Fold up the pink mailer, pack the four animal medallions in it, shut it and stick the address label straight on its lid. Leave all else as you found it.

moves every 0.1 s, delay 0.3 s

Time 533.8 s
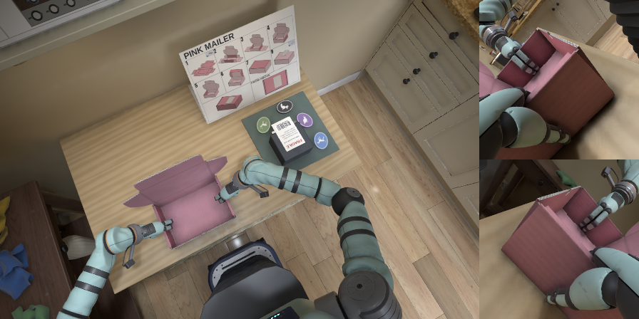C574 R485763285494600497410493457005t513543604i518560605m504561605e574713273 L428762256506600504411507455005t512455603i518438605m504436605e388697179

R500492499i500501500m500501500
R500486500499499501500t500499500i500502500m500502500 L501505499
R500481501t500499499i500503500m500503500
R501478501t500499499i500503500m500504500
R502475501500501500500t500487498i500510500m500509500
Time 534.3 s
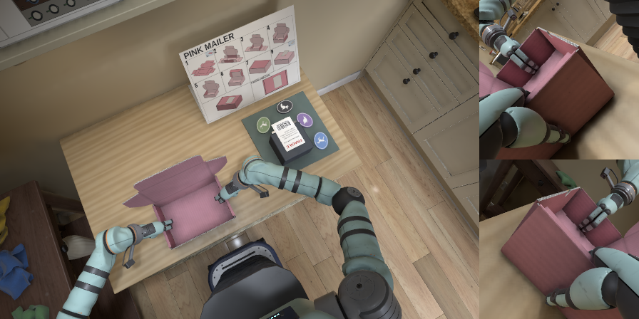C574 R484761285494600497410494457008t513540604i518560605m504561605e574712273 L428762256506600504411507455005t512455603i518437605m504436605e388697179

R502472501500502500500t500474499i500514500m500513500
R503471502499503500500t500470500i500518500m500517500
R504472503499504500500t500473501i500514500m500518500
R508477505500507500500t500478501i500513499m500514500
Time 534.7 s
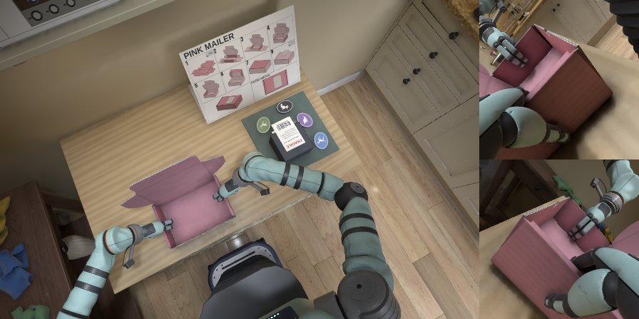C574 R484752285494600497410493457016t513537604i518565605m504566605e576708276 L428762256507600504411508455005t512454603i518437605m504436605e389698179

R512483508500509500500
R515489510500510500500t500493500e516496499
R517493511500512499500m499500500e517497497
R518495513500513499500i500498501m500498500 Lt503489495
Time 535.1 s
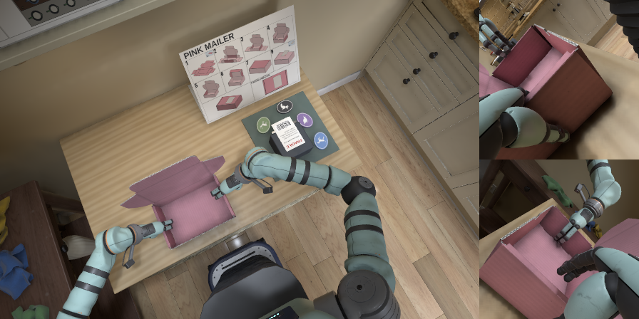C574 R486741287494600497407493464070t513504605i518586605m504587605e579702279 L428762256507600504411508455005t512454603i518436605m504436605e389698179

R519494514500513499500i500497501m500497500
R520494514500513499500i500496501m500496500
R520494514500513499500i500496501m500496500
R520494514500514499500i500496500m500495500
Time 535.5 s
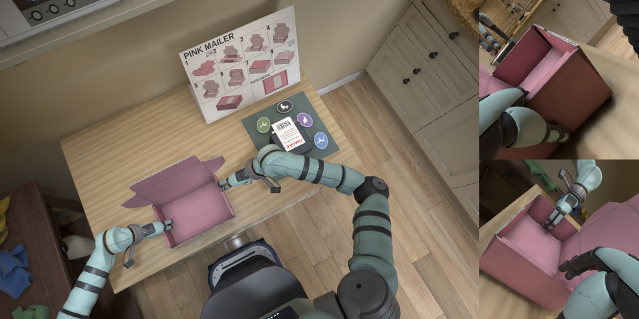C574 R493737292494600499402494481079t513497605i518589604m503589605e587700278 L428762256507600504411508455005t513454603i518436605m504436605e388698179

R521495515500514499500i500497500
R521495518500514499500i500498500
R522496522500514499500
R521497527500514499500
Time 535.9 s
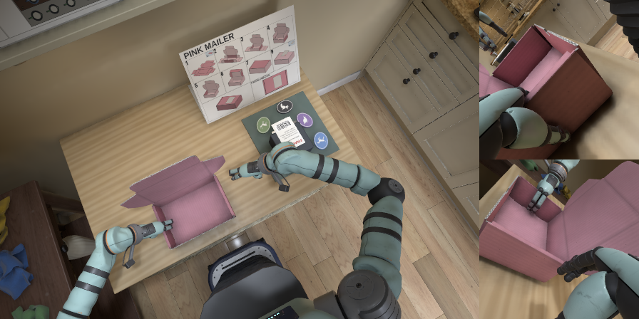C574 R502735298495600500400495501074t513497605i518584606m504584605e596696276 L428762256507600504411508455005t513454603i518437605m504436605e388698179

R519497530500515499500
R518498530500515499500
R517498530500514499500
R517499531500514499500
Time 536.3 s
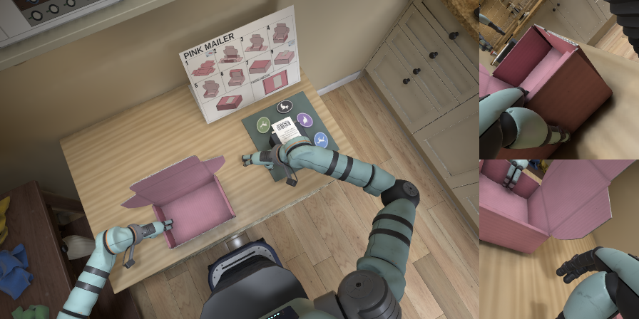C574 R511734308497600500403497523072t513497605i518582605m504582605e602692274 L428762256507600504411508455005t513454603i518437605m504436605e388698179

R517499531500515499500
R517497530500515500500
R517496530501514500500
R517497530501514499500
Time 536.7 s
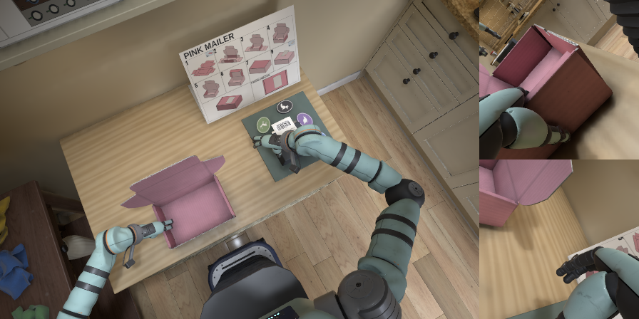C574 R519734322498600500410498544072t513497605i518582606m504582605e603690274 L428762256507600504411508455005t513454603i518437605m504436605e388698179

R517498530500514498500
R517499530500513499500
R515501531501512500500
R512504532501511499500
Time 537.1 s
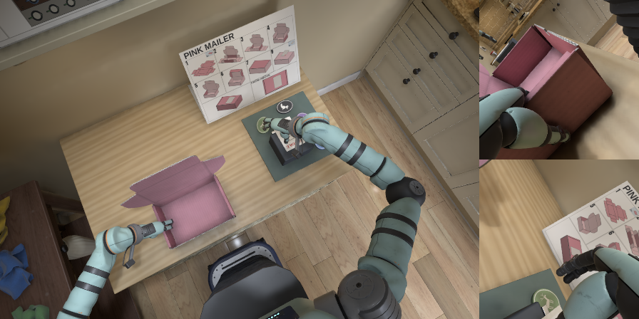C574 R527733335498600500422499562072t513497605i518582606m504582605e603688275 L428762256507600504411508455005t513454603i518437605m504436605e388698179

R510506532501511499500
R508507531501510500500
R507507530501510500500
R507508528501509499500
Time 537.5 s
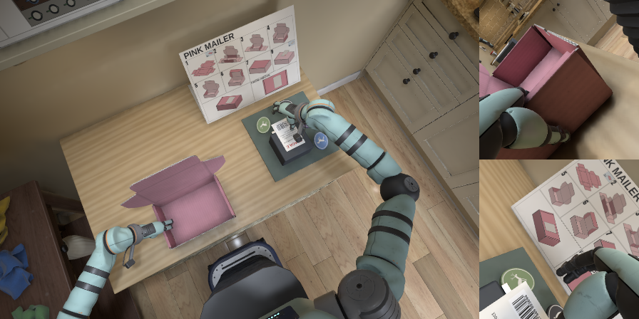C574 R533734349499600500435500576072t513497605i518582606m504582605e598688278 L428762256507600504411508455005t513454603i518437605m504436605e388698179

R507509526501508499500
R505512521501507500500
R502515516501505500500
R501518511501503499500
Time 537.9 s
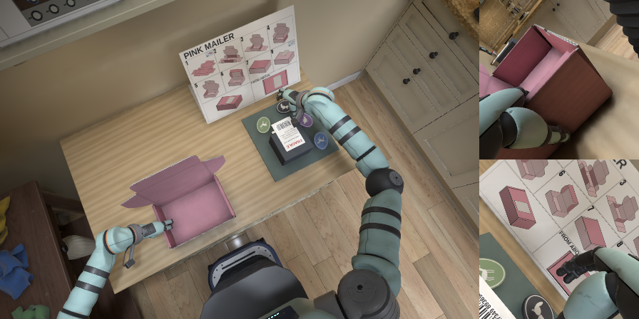C574 R537738363499600500447500585072t513497605i518582606m504582605e589690282 L428762256507600504411508455005t513454603i518437605m504436605e388698179

R500520507501502499500
R499519505
R500517504501501500500
R500509501
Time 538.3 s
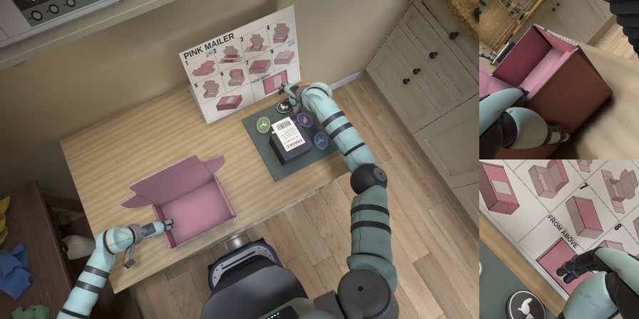C574 R539744371499600500454500589072t513497605i518582606m504582605e580692284 L428762256507600504411508455005t513454603i518437605m504436605e388698179

R500502499
hold
hold
hold
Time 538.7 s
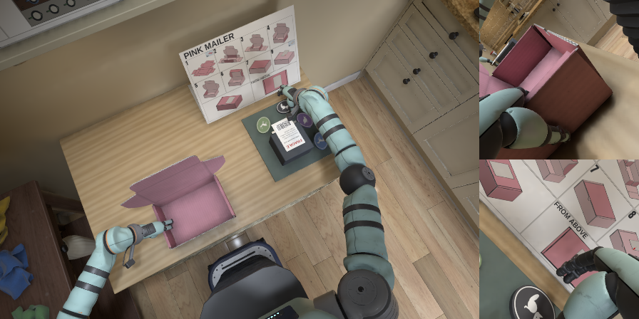C574 R539752373499600500455499589072t513497605i518582606m504582605e575694285 L428762256507600504411508455005t513454603i518437605m504436605e388698179

R500501500
R500504500
R500504500
R499504499
R500504499
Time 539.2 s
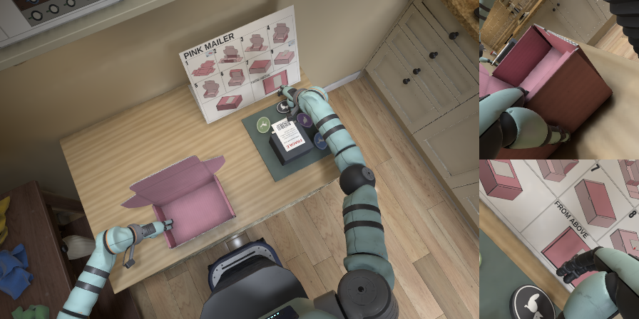C574 R539752373499600501455499589072t513497605i518582606m504582605e574694285 L428762256507600504411508455005t513454603i518437605m504436605e388698179

R501503499
R501503499
R500504499
R500504499 Lt501490495i499505499m500502499
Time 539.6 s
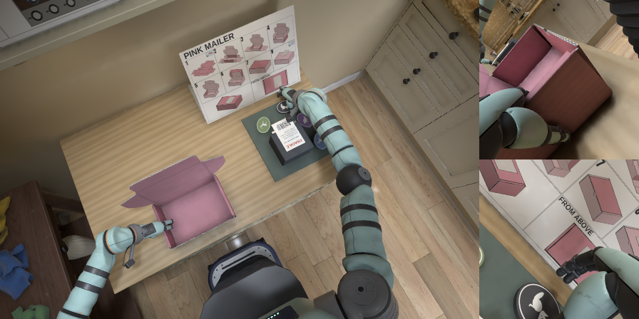C574 R539755373499600501455499589072t513497605i518582606m504582605e573695285 L428762256507600504411508455005t513454603i518437605m504436605e388698179

R500504499
R500504499
R499504499
R499504498
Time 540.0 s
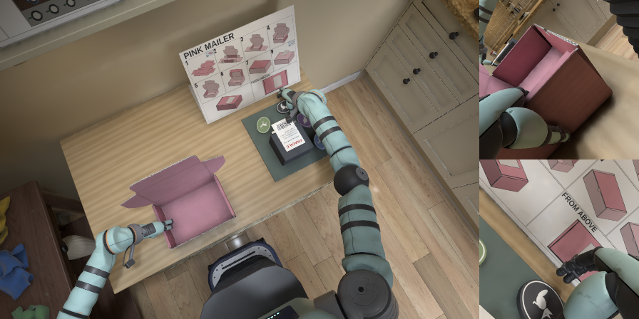C574 R539757373499600501455499589072t513497605i518582606m504582605e571695285 L428762256507600504411508455005t513454603i518437605m504436605e388698179

R500504499
R500504500
R500503499
hold
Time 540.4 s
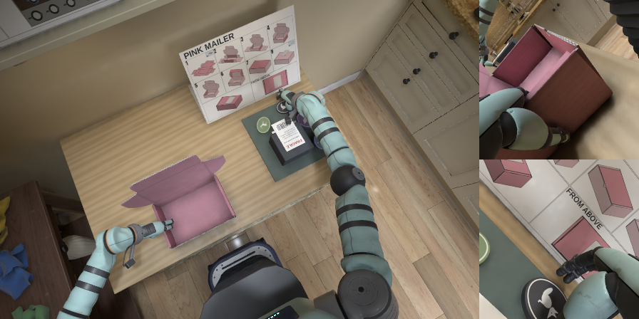C574 R539760373499600501455499589072t513497605i518582606m504582605e569696285 L428762256507600504411508455005t512454602i517437605m504436604e388698179

R500499499
hold
hold
hold
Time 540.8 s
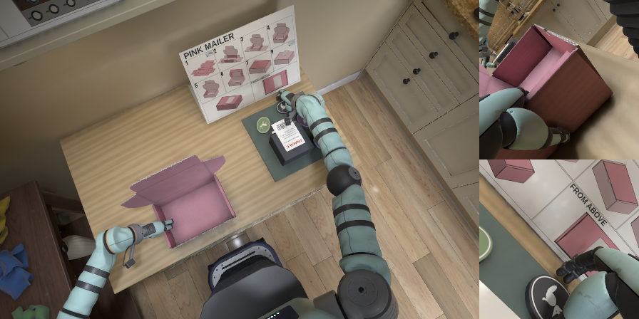C574 R539761373499600501455499589072t513497605i518582606m504582605e566696285 L428762256507600504411508455005t512454602i517437605m504436604e388698179

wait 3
R500498498t500503500i500497500m500496500
Rt500504500i500496500m500495500
Rt500504500i500496500m500495500
Rt500504500i500496500m500495500
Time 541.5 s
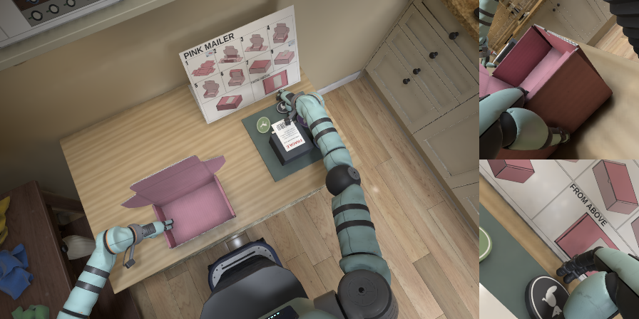C574 R539761373499600501455499589072t513497605i518582606m504582605e566696285 L428762256507600504411508455005t512454602i517437605m504436604e388698179

Rt500504500i500496500m500495500
Rt500504500i500496500m500495500
Rt500504500i500496500m500495500
Rt500504500i500496500m500495500
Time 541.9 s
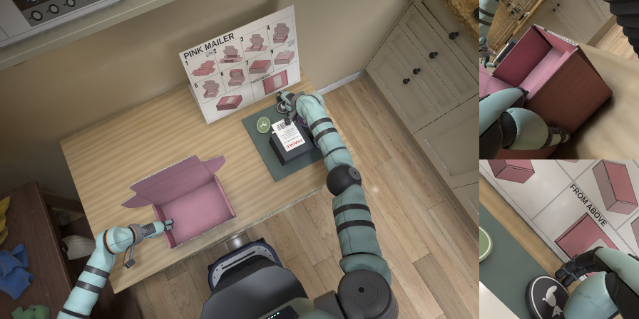C574 R539761373499600501455499589062t513501605i518576606m504575605e566696285 L428762256507600504411508455005t512454602i517437605m504436604e388698179

Rt500504500i500496500m499500500
Rt500504500i500496500m500501500
Rt500504500i500495500m500502500
Rt500505500i500499500 L500503499
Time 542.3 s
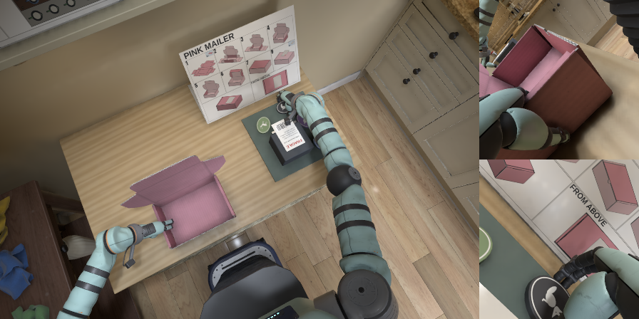C574 R539761373499600501455499589053t513505605i518571606m504570605e566696285 L428762256507600504411508455005t512454602i517437605m504436604e388698179

Ri500498500m500498500
Rt500511499i500494499m500495499
Rt501517499i500489499m500493499
hold
Rt501518498i499488498m500494499
hold
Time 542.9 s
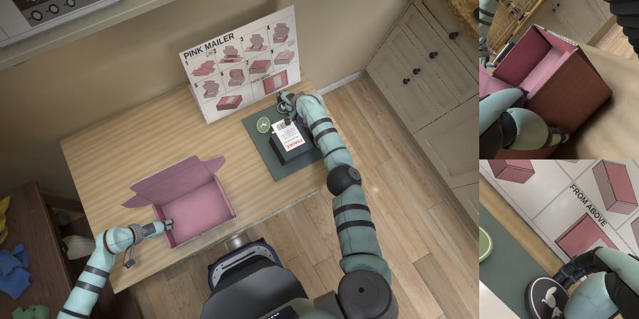C574 R539761373499600501455499589049t513508604i518569605m503570605e566696285 L428762256507600504411508455005t512454602i517437605m504436604e388698179

hold
R500492499i500489499
R500486500
R500482499
R500479497
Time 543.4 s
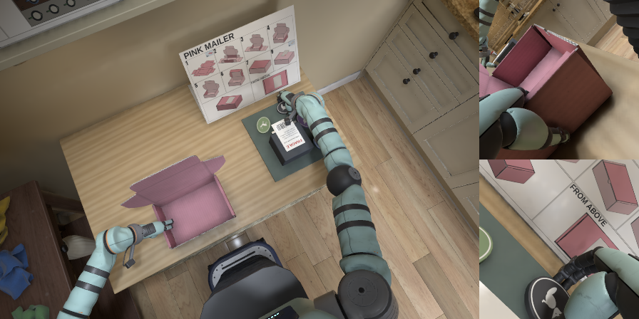C574 R538761373499600500455499589048t513508605i518568605m503569605e566696285 L428762256507600504411508455005t512454602i517437605m504436604e388698179

R501478497
R500477497
R499476495499499500500
R499475493499498500500
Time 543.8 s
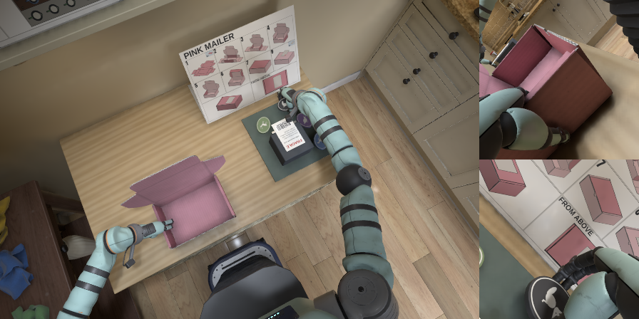C574 R538753373500600501455499589048t513508605i518568605m503569605e573695285 L428762256507600504411508455005t512454602i517437605m504436604e388698179

R499475491500498500500
R497478487500497500500
R495483481500494500500
R493487475499491501500
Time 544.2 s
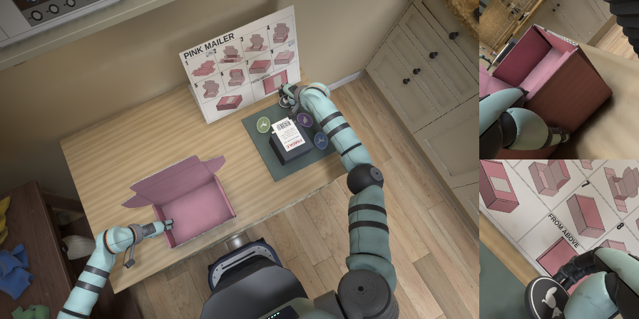C574 R538743371500600500454500589048t513508605i518568605m503569605e579692284 L428762256507600504411508455005t512454602i517437605m504436604e388698179

R491491471499490501500
R489494468500489500500
R488495466500488500500
R488494466499488500500
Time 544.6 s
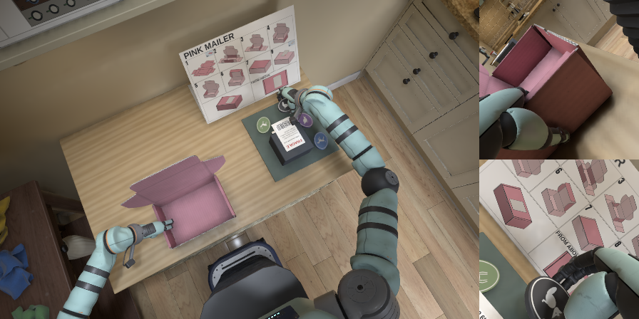C574 R536737362500600501445499584048t513508605i518568605m503569605e588691282 L428762256507600504411508455005t512454602i517437605m504436604e388698179

R488494465499488500500
R488495465499488500500
R487496465499488501500
R485497465499488501500
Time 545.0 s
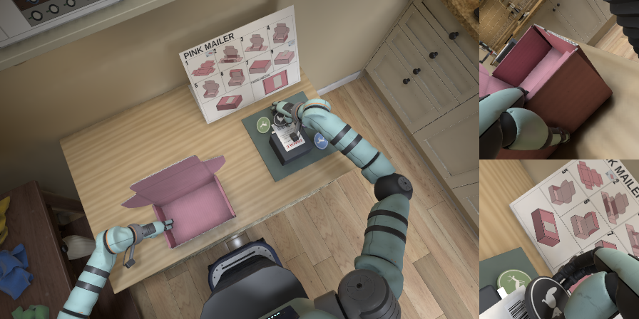C574 R530735347500600501432499573048t513508605i518568605m503569605e596691278 L428762256507600504411508455005t512454602i517437605m504436604e388698179

R483499463499488500500
R482500462499488500500
R481499462499487500500
R482497462499487500500
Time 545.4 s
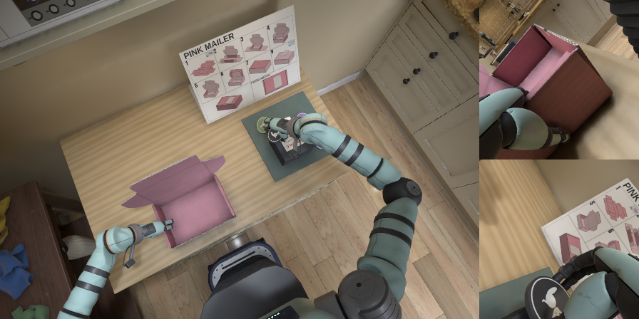C574 R524734332500600501420499560048t513508605i518568605m503569605e602690275 L428762256507600504411508455005t512454602i517437605m504436604e388698179

R483498463499487500500
R483500464499488501500
R480500466499488501500
R477500469500489500500
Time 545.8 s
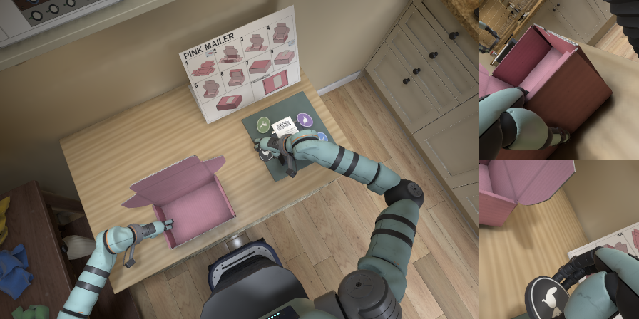C574 R517733316500600501410500544048t513508605i518568605m503569605e603691274 L428762256507600504411508455005t512454602i517437605m504436604e388698179

R473502472500490500500
R470503475499490500500
R468502477499490500500
R467502478500491500500
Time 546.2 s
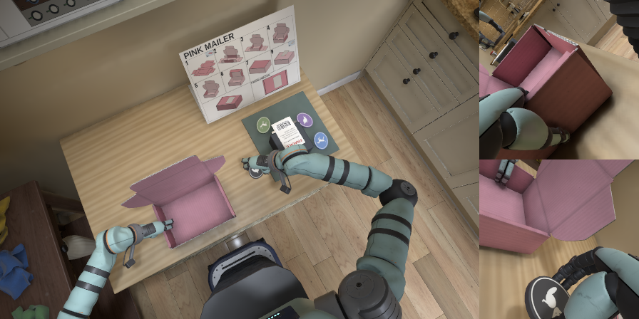C574 R507734302500600501404500528048t513508605i518568605m503569605e600693274 L428762256507600504411508455005t512454602i517437605m504436604e389698179

R468501479500492501500
R469501481500492501500
R469501483500493500500
R468501484500495500500
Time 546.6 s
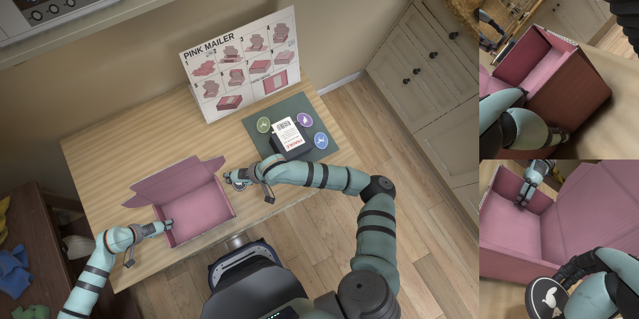C574 R493736292500600500401500514048t513508605i518568605m503569605e589698278 L428762256507600504411508455005t512454602i517437605m504436604e389698179

R468501486500496501500
R470502488500496501500
R471505490500496500500e470509498
R472508491500496500500
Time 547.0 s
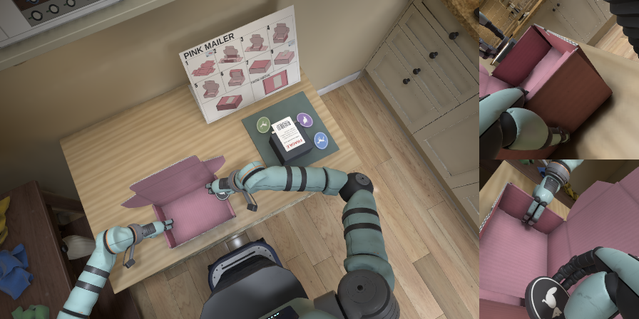C574 R479737285500600500400500505048t513508605i518568605m503569605e576701281 L428762256507600504411508455005t512454602i517437605m504436604e388698179

R475511494500497501500
R479514498
R484517499501499501500
R489518499501499500500
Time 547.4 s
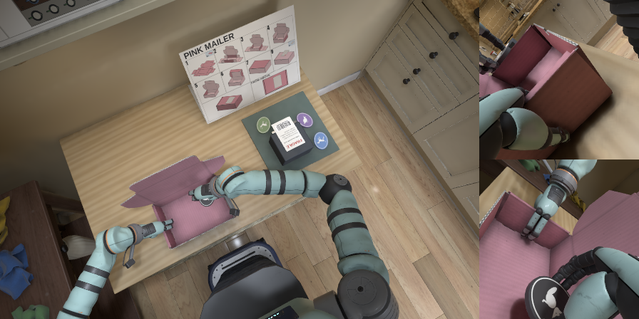C574 R466740281500600499400500498047t513508605i518568605m503569605e563704281 L428762256507600504411508455005t512454602i517437605m504436604e388698179

R494519499
R498520500
R500519501
R500518500
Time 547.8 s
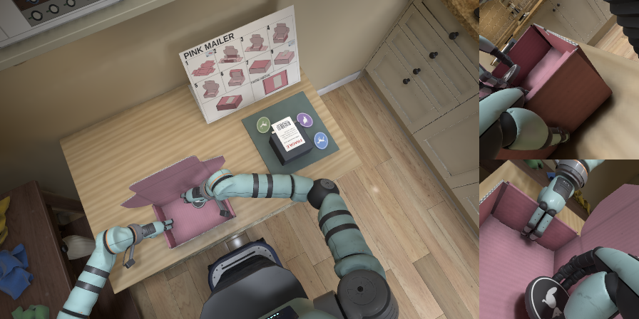C574 R459749280500600500400500497047t513508605i518568605m503569605e555708278 L428762256507600504411508455005t512454602i517437605m504436604e388698179

R500516500
R500513500
R500506500
hold
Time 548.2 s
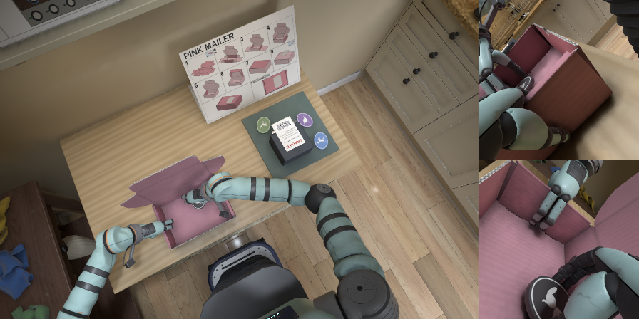C574 R458757281500600500400500497047t513508605i518568605m503569605e554712275 L428762256507600504411508455005t512454602i517437605m504436604e388698179

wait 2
Rt502517498i498488498m501494500
R501499500
hold
R501499500
